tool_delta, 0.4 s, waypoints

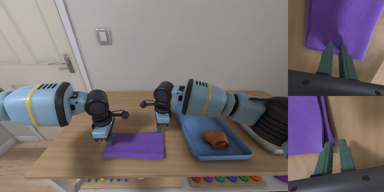R 76 395 327, -2 100 0, -2 0 100, 13. L -152 398 262, 2 100 0, 2 0 -100, 12. Base. Head 0 32. Camera 1197, 0 53 85, 100 0 0

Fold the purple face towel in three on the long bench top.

R495491494500500500521 L502472495500500500518 B500500500
